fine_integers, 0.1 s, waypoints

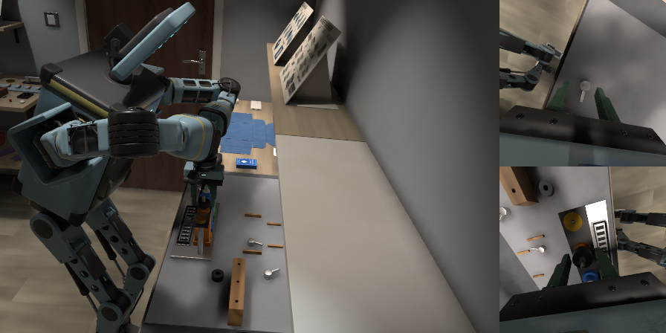R 401 -104 171, 1 1 -100, -99 -17 -1, 45. L 295 188 59, -6 12 -99, 92 40 -1, 47. Base. Camera 692 -1065 831, -15 87 -47, 97 21 8
40133,-10370,17146,-23919,20191,23,4538,29534,18781,5937,-16545,-25344,-1004,4726,0,0,0

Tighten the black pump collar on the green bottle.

40121,-10366,17091,-23988,20201,-2,4913,29442,18863,5897,-16653,-25257,-995,4726,-45,-46,-1
